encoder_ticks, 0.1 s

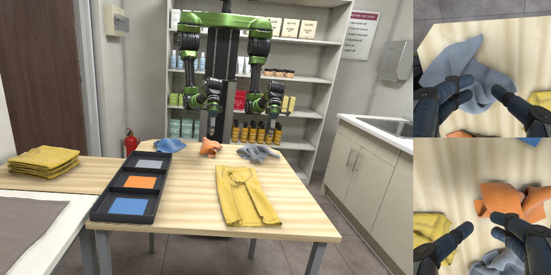R joints -24 13 110 -12 -85 -164, 545 -43 142, 0 0 -100, -100 -9 0, 22, tips 0 -20 145, 12 19 147, -12 19 147. L joints 9 3 124 10 -87 167, 501 267 144, 0 1 -100, 99 -12 0, 22, tips 0 21 145, 12 -19 147, -12 -19 146. Torso joints 646. Base. Camera 1724 -65 534, -94 0 -34, -3 100 8
1776,2197,3300,1912,1084,177,22,0,-20,145,12,19,147,-12,19,147,2153,2078,3457,2164,1053,3946,22,0,21,145,12,-19,147,-12,-19,146,646,0,0,2048

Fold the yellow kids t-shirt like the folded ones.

1772,2198,3299,1908,1083,179,22,0,-20,145,12,19,147,-12,19,147,2157,2078,3456,2168,1053,3943,22,0,21,145,12,-19,147,-12,-20,147,646,4,-27,2053
